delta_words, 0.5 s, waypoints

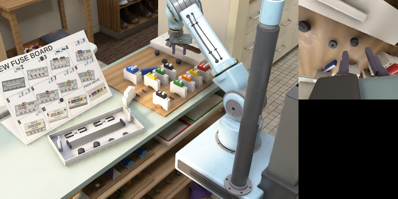R 112 872 1567, 0 100 0, 99 0 -15, 38. Base. Camera 948, -1 59 81, 100 1 0

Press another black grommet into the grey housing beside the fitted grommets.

R right 5 down 37 near 1 ccw 1 B500500500
